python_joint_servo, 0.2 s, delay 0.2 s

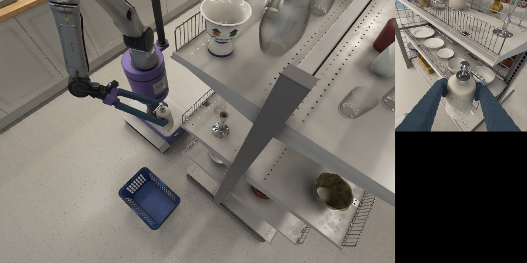R joints 66 24 128 -129 -64 30, 457 -247 926, 52 55 -65, 72 -69 0, 77. Torso joints 33. Camera 973 -592 1849, -29 37 -88, 76 65 2
arm.servo_j([1.148, 0.418, 2.228, -2.247, -1.114, 0.517])
arm.gripper.move(0.077)
torso.move(0.033)

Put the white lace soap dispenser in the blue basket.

arm.servo_j([1.187, 0.618, 2.208, -2.072, -0.960, 0.378])
arm.gripper.move(0.068)
